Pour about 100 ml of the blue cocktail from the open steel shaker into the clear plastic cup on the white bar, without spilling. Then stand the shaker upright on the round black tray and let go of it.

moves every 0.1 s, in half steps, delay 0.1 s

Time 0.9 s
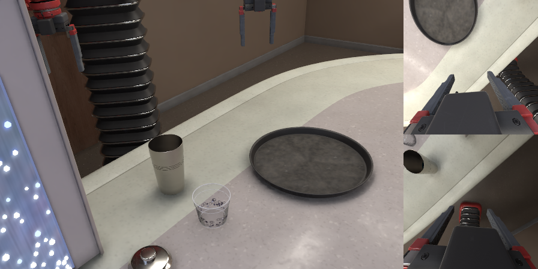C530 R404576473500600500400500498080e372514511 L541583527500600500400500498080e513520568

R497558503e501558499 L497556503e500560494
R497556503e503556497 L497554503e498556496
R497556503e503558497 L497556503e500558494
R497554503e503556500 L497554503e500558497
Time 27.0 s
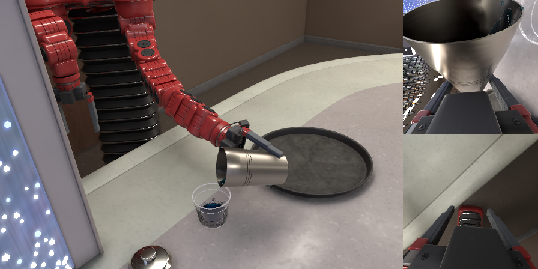C530 R404623473500600500400500498080e373561511 L536625415569521431476597505077e467611509

hold
hold
hold
hold
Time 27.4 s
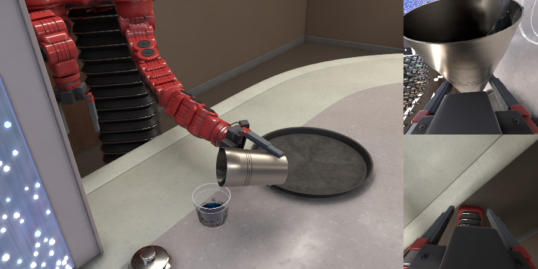C530 R404623473500600500400500498080e373561511 L536625415569521431476597505077e467611509

hold
hold
hold
hold
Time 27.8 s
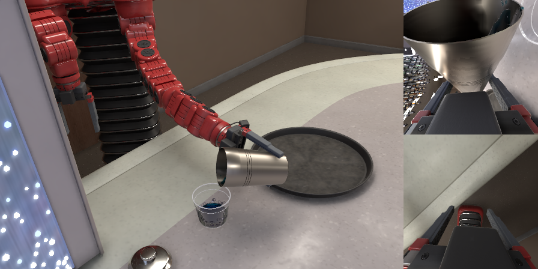C530 R404623473500600500400500498080e373561511 L536625415569521431476597505077e467611509

hold
hold
hold
hold
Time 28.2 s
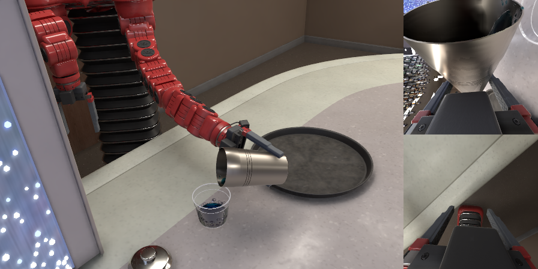C530 R404623473500600500400500498080e373561511 L536625415569521431476597505077e467611509

hold
hold
hold
hold
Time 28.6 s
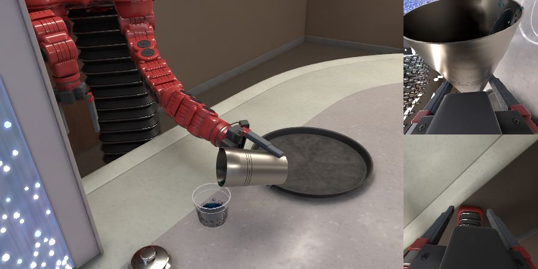C530 R404623473500600500400500498080e373561511 L536625415569521431476597505077e467611509

hold
hold
hold
hold
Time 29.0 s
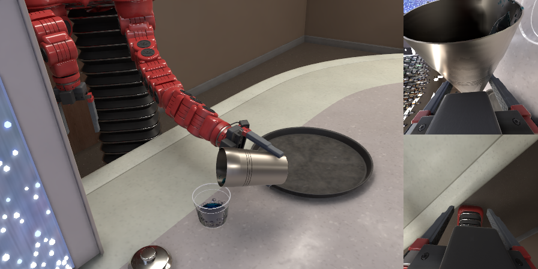C530 R404623473500600500400500498080e373561511 L536625415569521431476597505077e467611509

hold
hold
hold
hold
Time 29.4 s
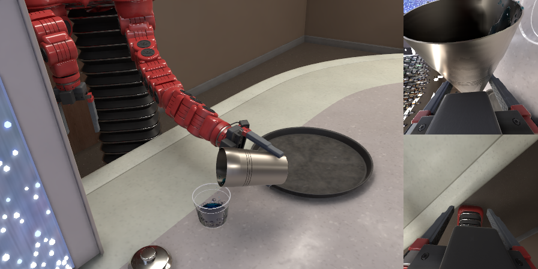C530 R404623473500600500400500498080e373561511 L536625415569521431476597505077e467611509

hold
hold
hold
hold
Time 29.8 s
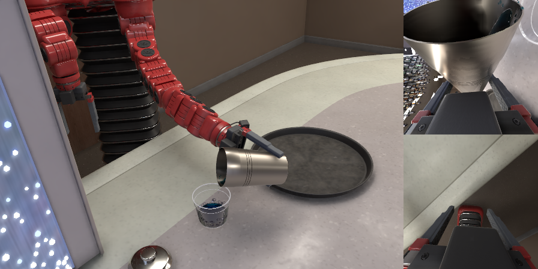C530 R404623473500600500400500498080e373561511 L536625415569521431476597505077e467611509

hold
hold
hold
hold
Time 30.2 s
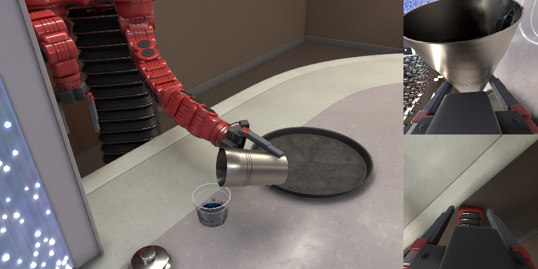C530 R404623473500600500400500498080e373561511 L536625415569521431476597505077e467611509

hold
hold
hold
hold
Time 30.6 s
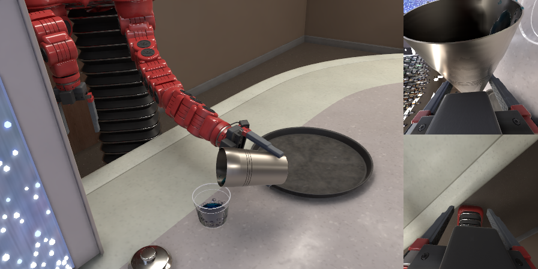C530 R404623473500600500400500498080e373561511 L536625415569521431476597505077e467611509

hold
hold
hold
hold
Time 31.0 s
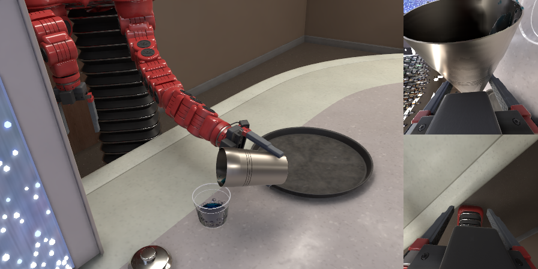C530 R404623473500600500400500498080e373561511 L536625415569521431476597505077e467611509

hold
hold
hold
hold
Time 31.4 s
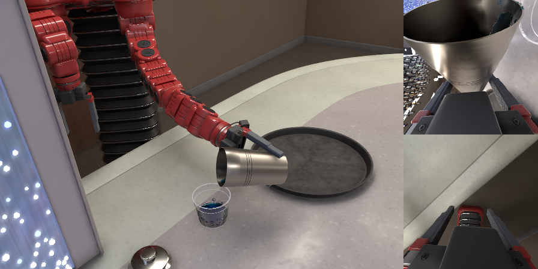C530 R404623473500600500400500498080e373561511 L536625415569521431476597505077e467611509

hold
hold
hold
hold
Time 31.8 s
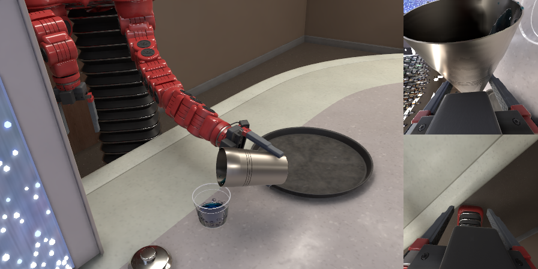C530 R404623473500600500400500498080e373561511 L536625415569521431476597505077e467611509

hold
hold
hold
hold
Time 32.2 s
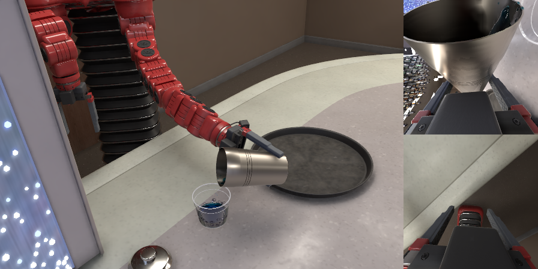C530 R404623473500600500400500498080e373561511 L536625415569521431476597505077e467611509

hold
hold
hold
hold
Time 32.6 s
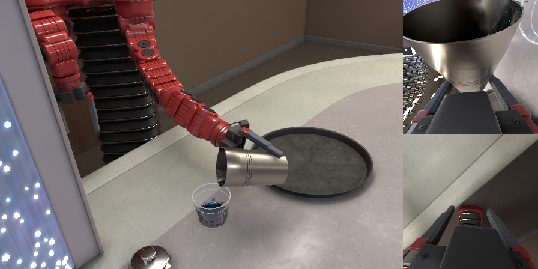C530 R404623473500600500400500498080e373561511 L536625415569521431476597505077e467611509

hold
hold
hold
hold
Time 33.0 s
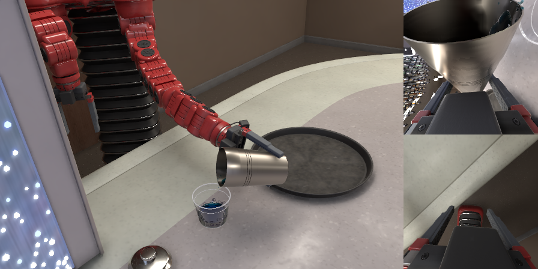C530 R404623473500600500400500498080e373561511 L536625415569521431476597505077e467611509

hold
L497494506500500494500
L496496504500500492500
L494498506501500487500
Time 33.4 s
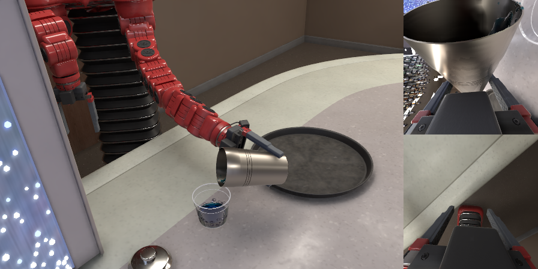C530 R404623473500600500400500498080e373561511 L536625415569520431477597505077e467611509

L493498504501500487500
L494500506501500490500
L494500506500500492500
L494498506501500493500
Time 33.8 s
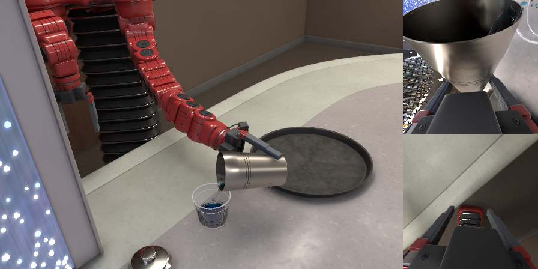C530 R404623473500600500400500498080e373561511 L536626415570516431483598506077e466613508

hold
L496492507501500496500
hold
L499492507499500501500
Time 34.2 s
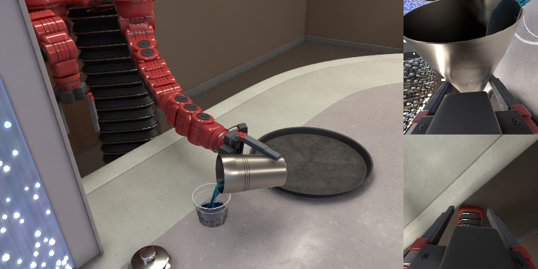C530 R404623473500600500400500498080e373561511 L536626415571514431487599507077e466613508

L499494507497500509500
L502494507498500517500
L502494507496500524500
L499490507494500533500
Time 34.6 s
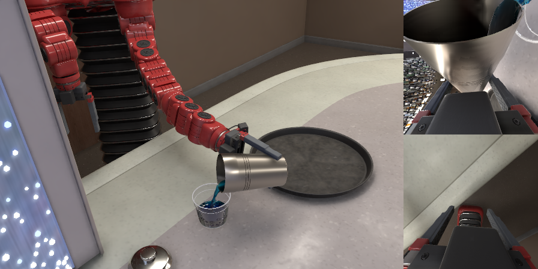C530 R404623473500600500400500498080e373561511 L536626415571516431484598506077e466613508

L499488507493500537500
L494484506491500541500e513458495
L492482506493500543500e517456497
L489478503493500540500e517458500
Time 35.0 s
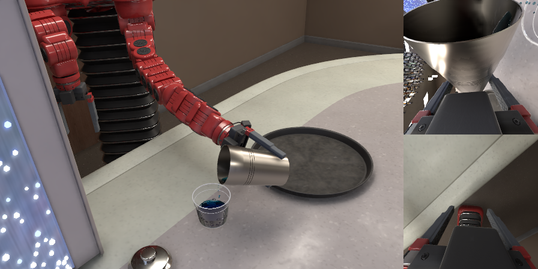C530 R404623473500600500400500498080e373561511 L537626415567526430466594503077e468608508

L489476503494500536500e520460497
L490480505495500528500
L490482502496502521500
L494486503
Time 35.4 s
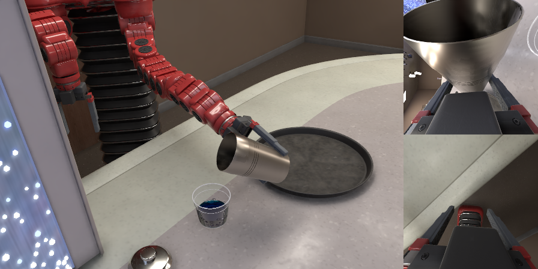C530 R404623473500600500400500498080e373561511 L536623415561537430449586500077e470603508

L496488502499500507500
hold
L497492503499500501500
hold
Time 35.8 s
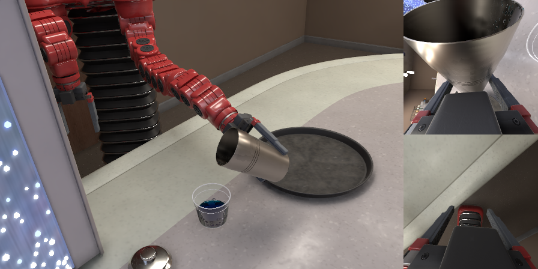C530 R404623473500600500400500498080e373561511 L535623415558540429444583500077e472601508

hold
hold
hold
hold
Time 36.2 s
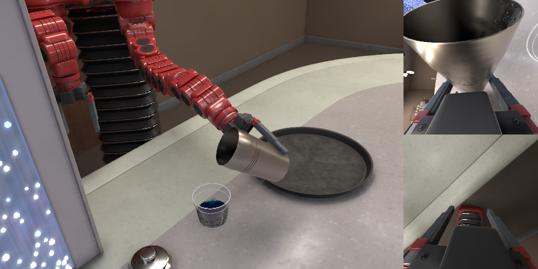C530 R404623473500600500400500498080e373561511 L535623415558540429444583500077e472601508

hold
hold
hold
L503498508497500503500
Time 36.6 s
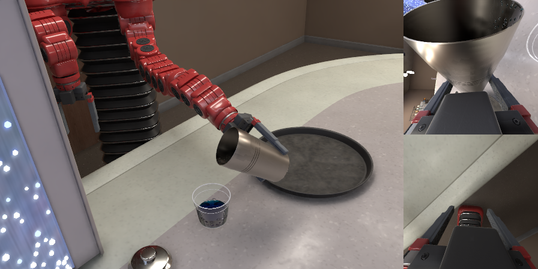C530 R404623473500600500400500498080e373561511 L535622415558540429444583500077e472601508

L510502515497498506500
L525512526496496513500
L539520537496494521500
L554532551494492530500
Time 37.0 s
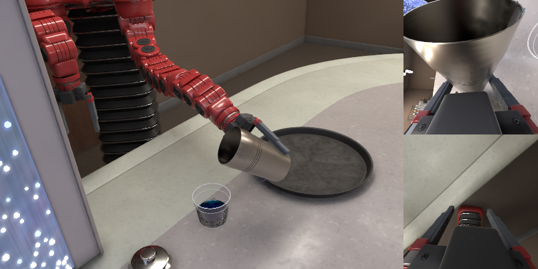C530 R404623473500600500400500498080e373561511 L537623416558540429442581499077e473602509

L564540561492492537500
L567544569491490544500
L567544572490490546500
L561540572489490547500
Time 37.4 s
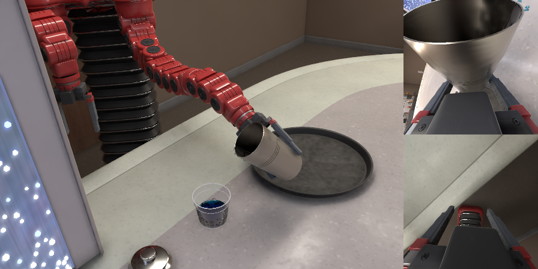C530 R404623473500600500400500498080e373561511 L546629424553548430429570493077e482604515

L557536571489490547500
L551532571487490548500
L547526569486490547500
L543524571484490549500
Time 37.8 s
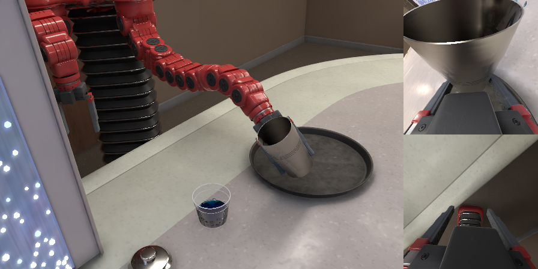C530 R404623473500600500400500498080e373561511 L555636435544556430414549485077e494605522

L539522573484490549500
L536520575483490547500
L532518580484488546500
L528518584484488540500
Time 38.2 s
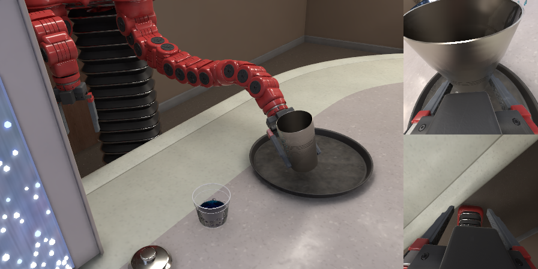C530 R404623473500600500400500498080e373561511 L562641446534560427406525477077e504606532

L523518583487490534500
L518520575489492526500
L512526563493494516500
L505528547
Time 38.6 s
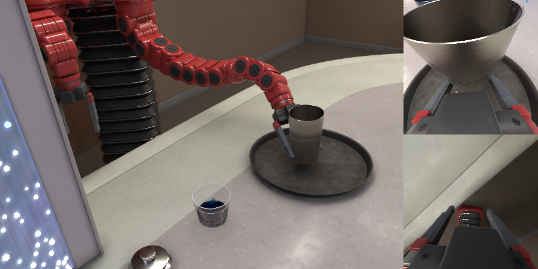C530 R404623473500600500400500498080e373561511 L566644458526560425405504470077e511610543

L502526530497496503500
L499522516
L499518510
L497510506
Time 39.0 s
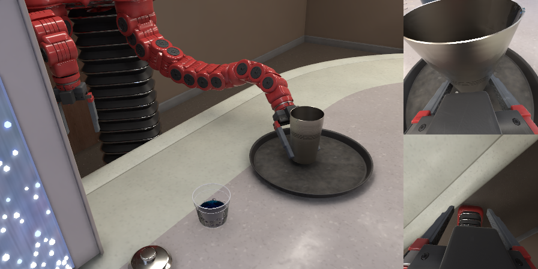C530 R404623473500600500400500498080e373561511 L567649464526560424405500468077e511616547

hold
hold
hold
hold
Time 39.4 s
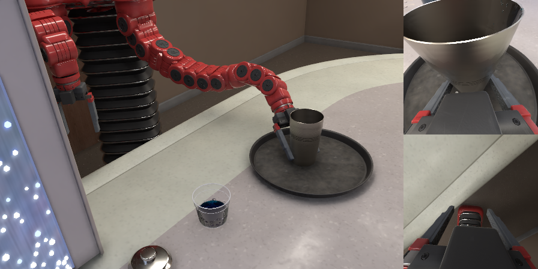C530 R404623473500600500400500498080e373561511 L567651464526560424405500468077e511617548

hold
L499496501
L499496499
hold
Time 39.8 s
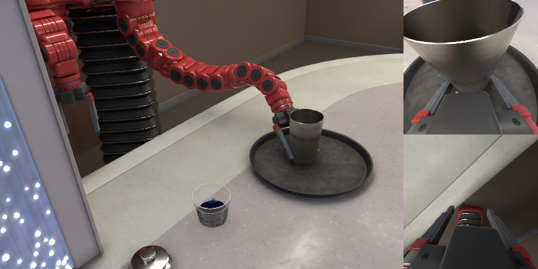C530 R404623473500600500400500498080e373561511 L567651464526560424405500468077e511617548

hold
hold
L499496501
hold
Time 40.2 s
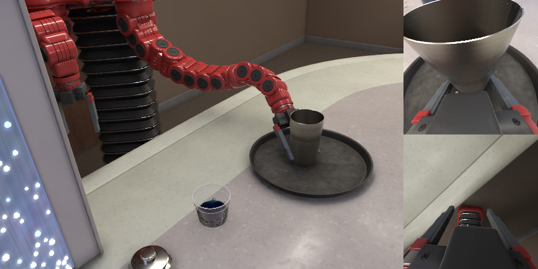C530 R404623473500600500400500498080e373561511 L567651464526560424405500468077e511617547

hold
L497496503
L497498503
hold
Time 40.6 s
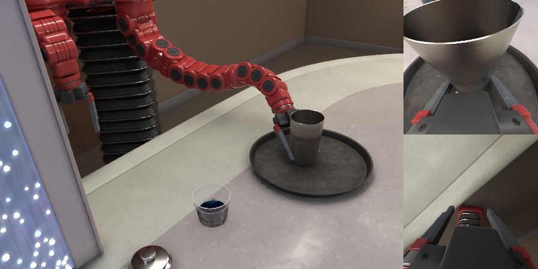C530 R404623473500600500400500498080e373561511 L568651463526560424405500468077e511617547

hold
L497500503500500500514
hold
hold
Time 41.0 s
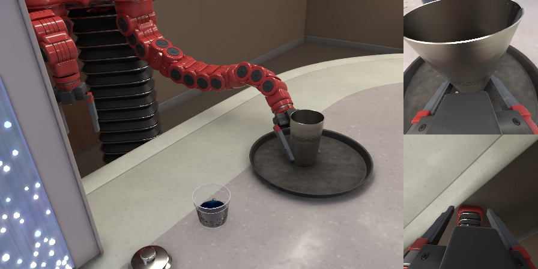C530 R404623473500600500400500498080e373561511 L568651463526560424405500467077e511617547

L495498511
L491494521
L484490543
L479484560
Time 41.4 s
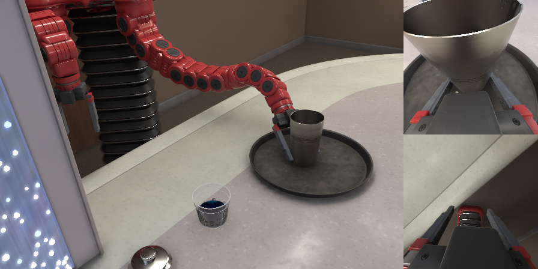C530 R404623473500600500400500498080e373561511 L567652465526560424405500467080e511618548

L472468581
L467458596500502500500
L467444593
L470438581
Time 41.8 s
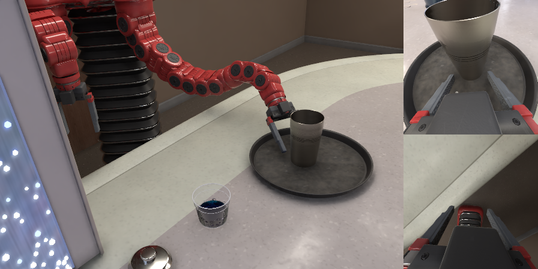C530 R404623473500600500400500498080e373561510 L564648475527560424406500467080e509624557

L478442561
L486454541
L491470524
L496484513
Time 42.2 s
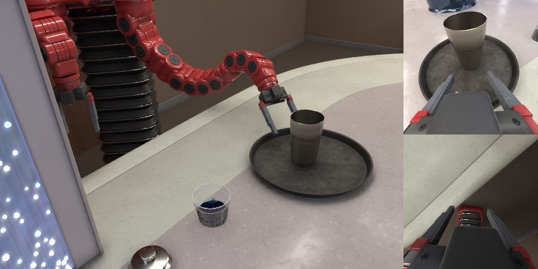C530 R404623473500600500400500498080e373561510 L560640486527560424406501467080e509624566

hold
hold
hold
hold
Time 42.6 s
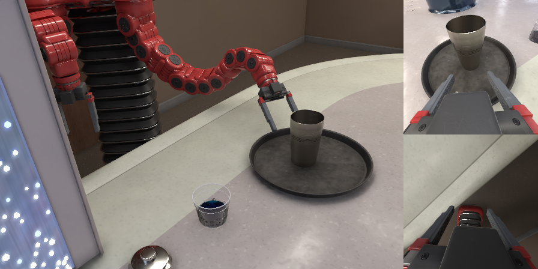C530 R404623473500600500400500498080e373561510 L559639487526560424405500468080e510624567

hold
hold
hold
hold
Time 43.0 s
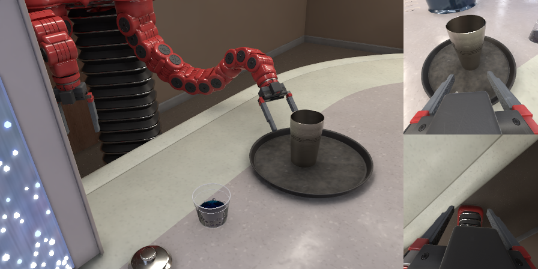C530 R404623473500600500400500498080e373561510 L559639487526560424405500468080e510624567

hold
hold
hold
hold
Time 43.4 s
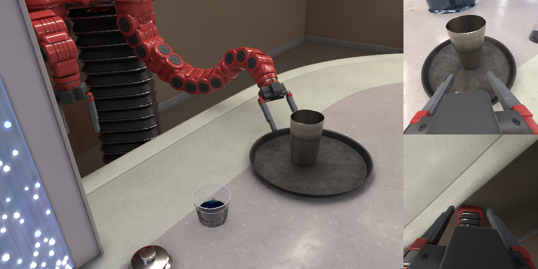C530 R404623473500600500400500498080e373561510 L559639487526560424405500468080e510624567

hold
hold
hold
hold
